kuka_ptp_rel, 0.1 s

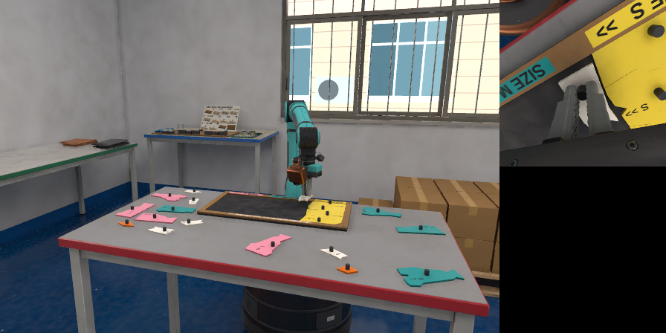R joints -17 -23 124 0 78 34, 404 105 55, 0 0 -100, 30 95 0, 10. Base. Camera 1852 340 477, -93 -31 -21, -31 95 0

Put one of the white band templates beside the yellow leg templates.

GRIP(0.0)
